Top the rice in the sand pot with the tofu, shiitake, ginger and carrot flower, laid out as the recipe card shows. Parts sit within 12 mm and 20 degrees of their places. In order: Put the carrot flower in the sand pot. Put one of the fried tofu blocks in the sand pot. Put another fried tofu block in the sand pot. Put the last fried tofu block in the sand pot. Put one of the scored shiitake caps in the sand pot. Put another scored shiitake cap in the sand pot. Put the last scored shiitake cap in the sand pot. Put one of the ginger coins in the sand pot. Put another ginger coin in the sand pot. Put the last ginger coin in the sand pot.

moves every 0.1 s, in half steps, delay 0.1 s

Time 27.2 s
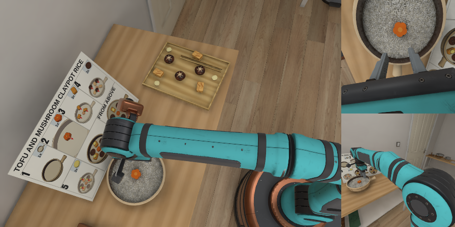C566 R461699298499600500400499509044

R555502624500518500500
R557500623500518500500
R557498623500518500500
R555498624502518499500
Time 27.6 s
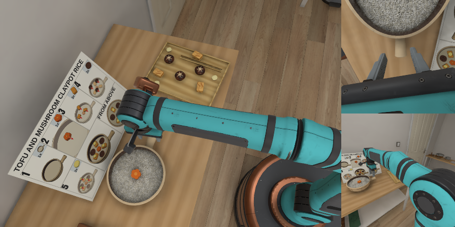C566 R469700317499600500402499519052

R553500624502518499500
R553504624502520499500
R553506622502520499500
R552506620502518499500
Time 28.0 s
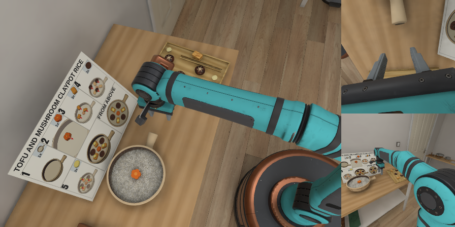C566 R478701337499600500404499529052

R552504620502518499500
R552502620502518499500
R552502620501518498500
R554502620501518498500
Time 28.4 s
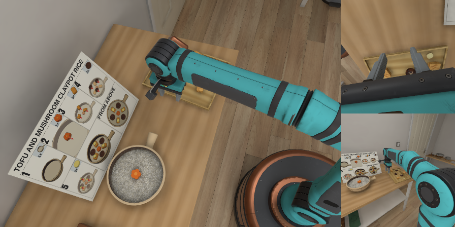C566 R486702356499600500408499539052

R556500619500518500500
R557500621500518500500
R555502622500518500500
R555504622502518499500
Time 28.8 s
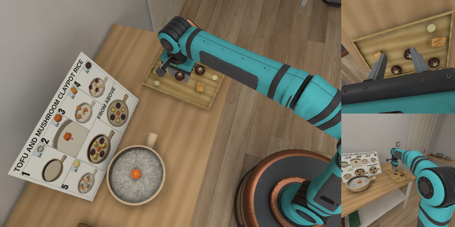C566 R495702376499600499412499548052

R554506618502520499500
R557506615502520499500
R554510614502520499500
R552524604502516499500
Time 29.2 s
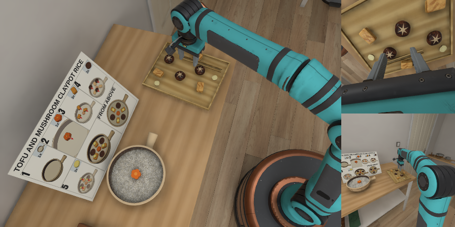C566 R504704396499600499418499557052

R543540588502514499500
R531554560
R520560534
R512556513
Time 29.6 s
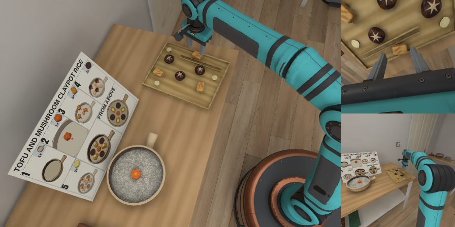C566 R511709411499600500423499564052

R507548504
R504538499
R501530498
R499522498
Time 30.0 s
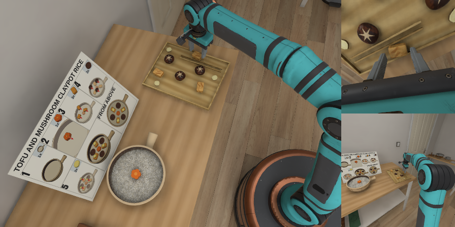C566 R513718413499600500423499564052

R499516496
R499508498
hold
hold
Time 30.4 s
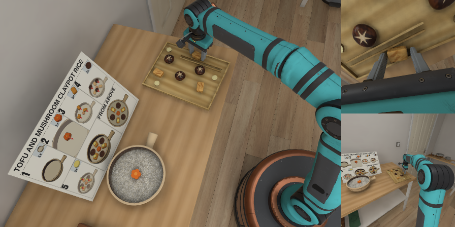C566 R512722413499600500423499564052

hold
R501500498499500498497
hold
R501500498500500500497
hold
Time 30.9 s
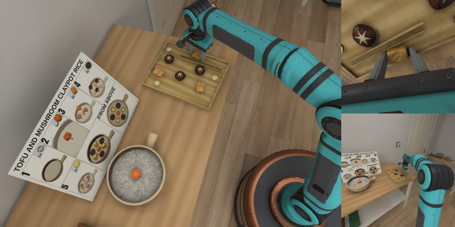C566 R512722413500600501423499564049

R501500498498500501497
hold
R501500498498500499497
hold
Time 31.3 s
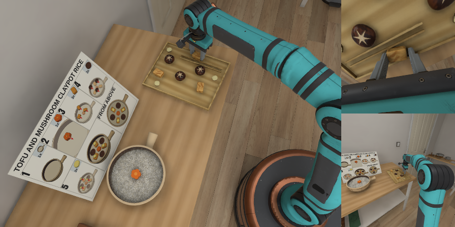C566 R512722413499600500423499564044

R501500498500500500497
hold
hold
hold
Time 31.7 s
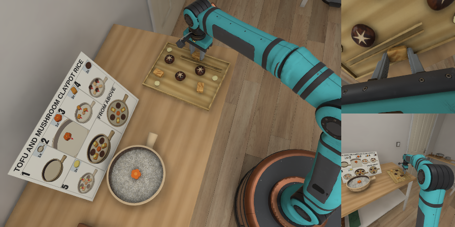C566 R512722413499600500423499564040

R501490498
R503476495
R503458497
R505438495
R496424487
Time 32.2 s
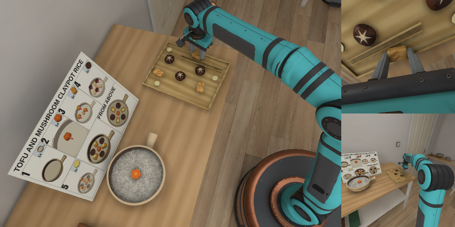C566 R512719413499600500423499564040

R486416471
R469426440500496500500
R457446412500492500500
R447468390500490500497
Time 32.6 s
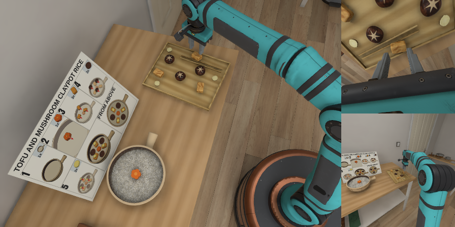C566 R510707409499600500423499564038

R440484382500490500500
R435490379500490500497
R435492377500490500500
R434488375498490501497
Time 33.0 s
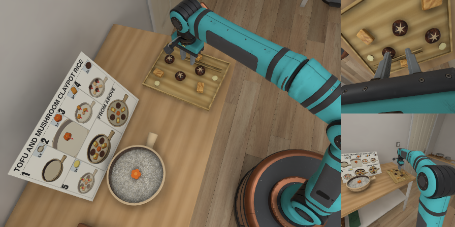C566 R501704392500600501420499560032

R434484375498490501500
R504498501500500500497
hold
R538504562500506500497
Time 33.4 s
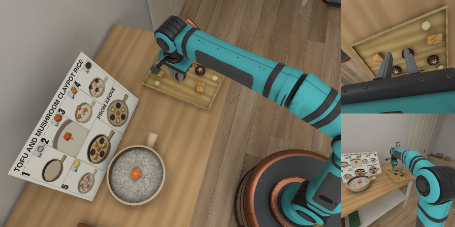C566 R491702374500600501417500555026

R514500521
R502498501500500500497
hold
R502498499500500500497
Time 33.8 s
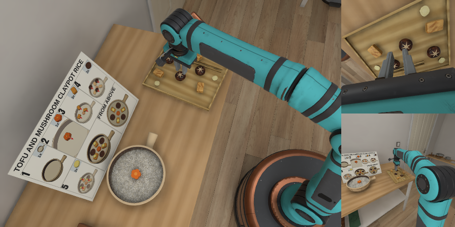C566 R496703382500600501418500557020

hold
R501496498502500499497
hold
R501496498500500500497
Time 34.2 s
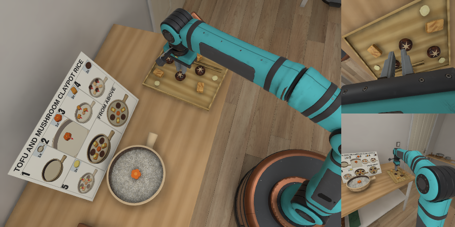C566 R496703382500600501418500557014

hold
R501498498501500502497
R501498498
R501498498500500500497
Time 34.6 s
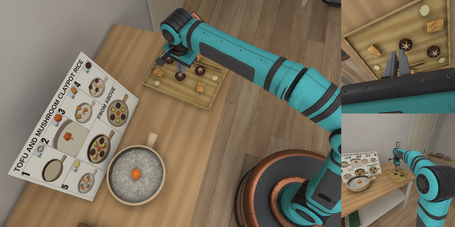C566 R496703383500600501418500557006

R501496498500500500500
R502498499500500500540
R508498508500502500540
R514498521500504500540
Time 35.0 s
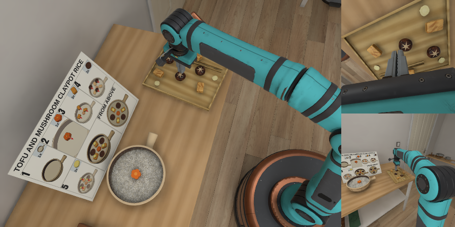C566 R496703382500600501418499557013

R525500537500508500520
R531502552500510500500
R540504562500510500500
R542506569500512500500
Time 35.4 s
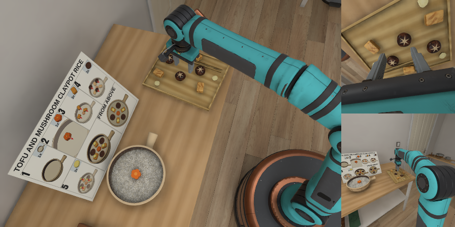C566 R499704387500600500420500560054

R543508573502512499500
R542510576502514501500
R544514575502514499500
R543518573500514500500
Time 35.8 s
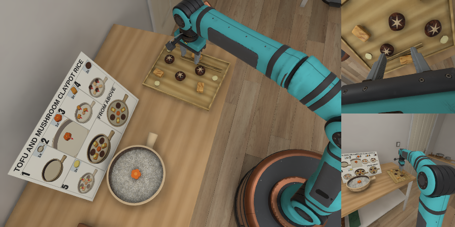C566 R505705399500600501424499565054

R537524560
R529530544
R518530526
R511526516
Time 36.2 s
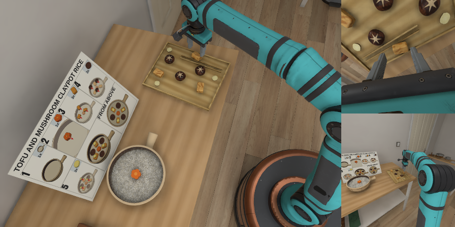C566 R511709410500600500428500570054

R507516509
hold
hold
hold
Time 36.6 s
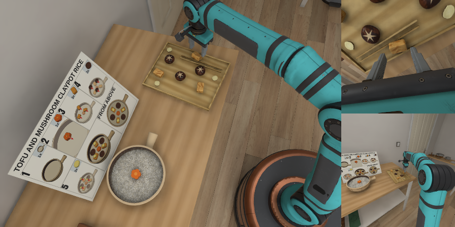C566 R513713412500600500428500570054

hold
hold
hold
R501496496
R500496494
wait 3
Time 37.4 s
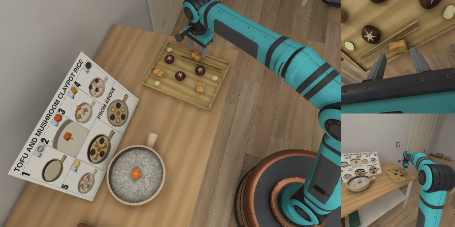C566 R513713412500600500428500570054

hold
R499498498
R499502498501496502500
R499508498501494502500
R499510498501492502500
R499512498500492500500
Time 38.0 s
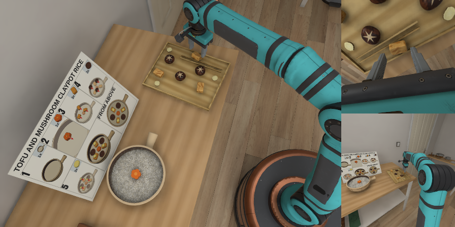C566 R512714412499600501427499569054

R499512498
R499512498502496499500
R501510498
R501510496502496501500
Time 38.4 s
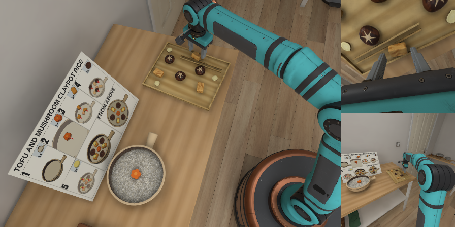C566 R512716412499600500425499566054

R501512498500498500500
R501512498
R502514499
R504512499
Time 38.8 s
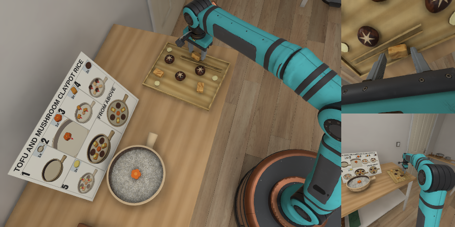C566 R512718412499600501424499565054

R504512499
R501510498
R499508498
R499506496
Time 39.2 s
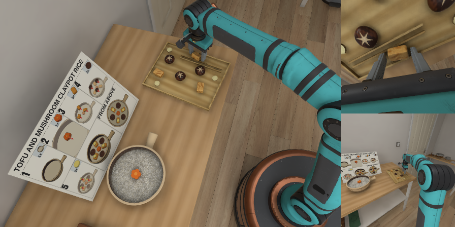C566 R512721412499600501424499565054

hold
hold
R501498498501500502497
hold
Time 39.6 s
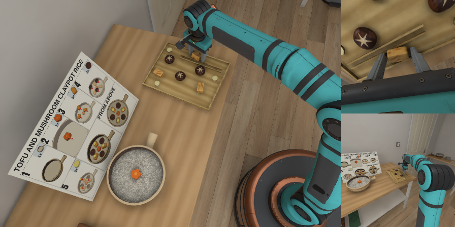C566 R512722412500600501424499565054

R501498498501500502497
R501498498500500500497
hold
R501498498500500500497
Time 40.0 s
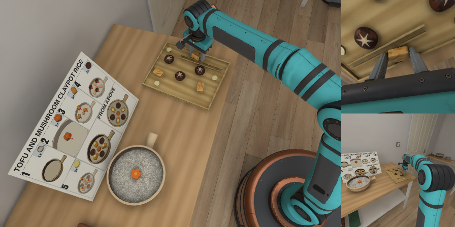C566 R512722412499600501424499565048

hold
R501498498500500500497
hold
R501498498500500500497
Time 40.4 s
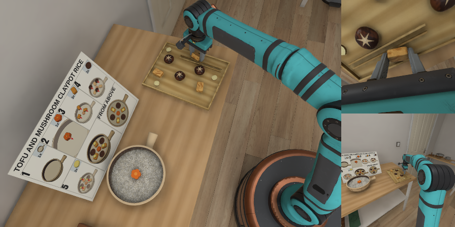C566 R512722412499600501424499565042

hold
R501498498500500500497
hold
hold
R501498498502500501497
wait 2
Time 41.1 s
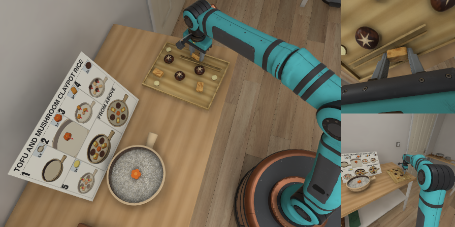C566 R512722412499600501424499565040

R501498498500500500500
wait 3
R502496499
R500494500
R500490500
R499486498
R501480498
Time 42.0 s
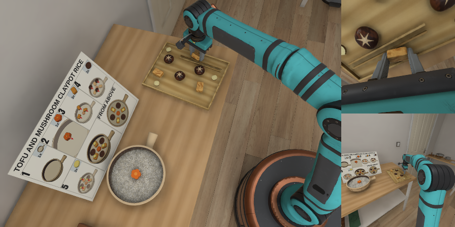C566 R512722412499600501424499565039

R501476498
R501472498
R502470499
R501468498
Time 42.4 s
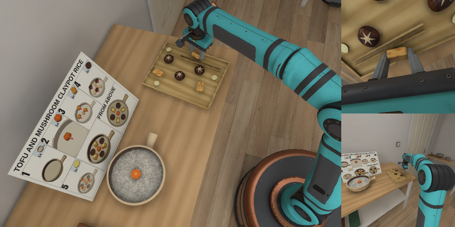C566 R512719412499600501424499565039

R501470498
R501478498
hold
hold
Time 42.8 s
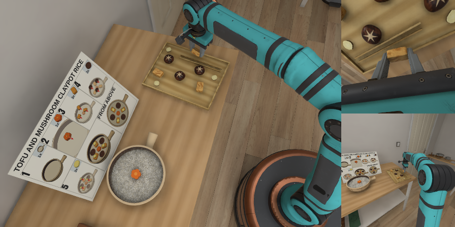C566 R512714412499600501424499565039

hold
R501484498
R501470496
R500450494
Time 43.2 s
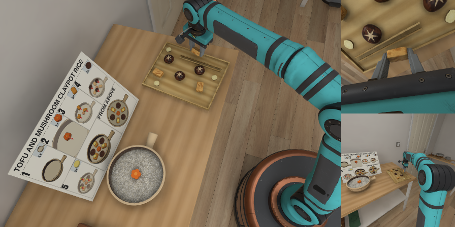C566 R512713412499600501424499565039

R497440488
R485442469502498499500
R470454444505494496500
R457470414507492496500
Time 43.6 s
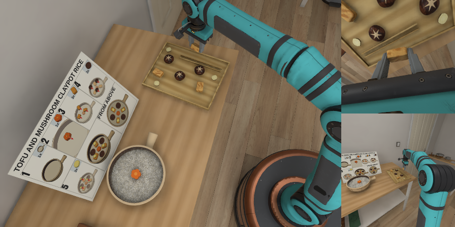C566 R511705409499600501424499565039

R450482396509490495500
R448486388509490495500
R444488387509490495500
R439488386507492496500
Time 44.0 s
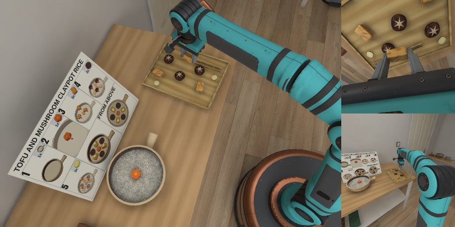C566 R502702394502600507420498560039

R433490386507492496500
R433490386507490496500
R435492385509490495500
R441492384509490495500
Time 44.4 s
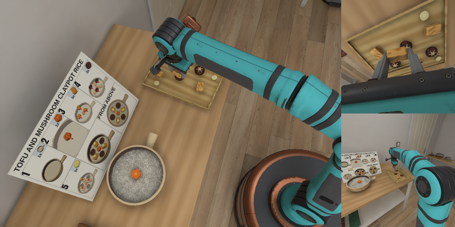C566 R491701376504599511417497556039

R443492383509490495500
R443492383507490496500
R443492383507490496500
R441492384507490496500
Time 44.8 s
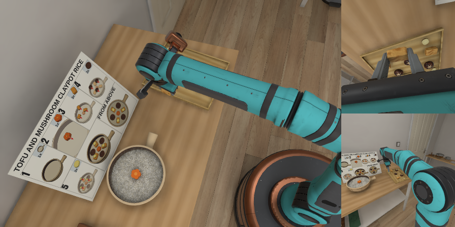C566 R482700358507598517414497551039

R439494384507490496500
R437494387507490496500
R439494386507490496500
R438492389509490495500
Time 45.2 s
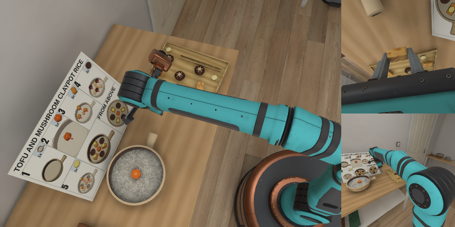C566 R471699339508597522412497547039

R437490387509490495500
R437488387509490495500
R441486384507492496500
R443488383507492494500
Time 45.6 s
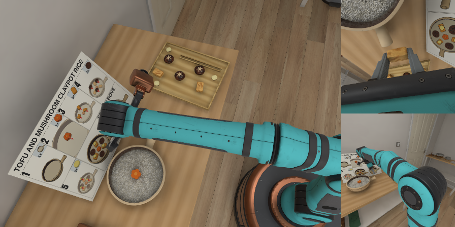C566 R461698321510596528409497541039

R443488385507492494500
R445492393507490496500
R448494402507490496500
R458498416505492496500
